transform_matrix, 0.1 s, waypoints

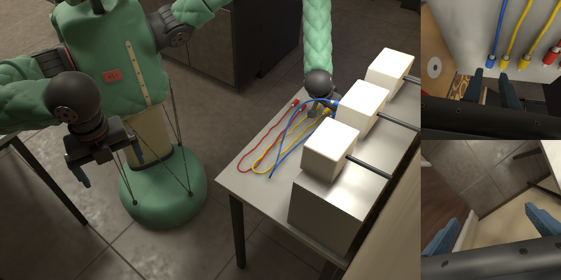R 727 -135 413, 0 0 -100, 0 100 0, 110. L 574 629 77, -11 49 -86, -98 -22 0, 27. Base. Camera 1216 -80 974, -62 22 -76, 44 89 -10
right matrix: -1.000 0.000 -0.002 0.727 0.000 1.000 -0.002 -0.135 0.002 -0.002 -1.000 0.413; gripper: 0.110
left matrix: 0.189 -0.975 -0.113 0.574 -0.843 -0.220 0.490 0.629 -0.503 0.002 -0.864 0.077; gripper: 0.027
base: 0.000 0.000 0.000

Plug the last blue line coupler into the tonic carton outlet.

right matrix: -1.000 0.000 -0.001 0.727 0.000 1.000 -0.001 -0.135 0.001 -0.001 -1.000 0.412
left matrix: 0.179 -0.978 -0.108 0.574 -0.848 -0.209 0.488 0.635 -0.499 0.004 -0.866 0.071
base: 0.000 -0.001 -0.001
